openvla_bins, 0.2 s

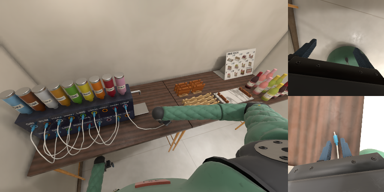R 180 193 859, 42 40 81, 53 61 -58, 27. L -341 657 1003, 0 69 72, 96 -20 19, 110. Base. Camera 1608, 0 -69 -72

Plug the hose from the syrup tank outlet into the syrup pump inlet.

130 129 131 128 128 128 63 128 128 128 128 128 128 255 128 128 128
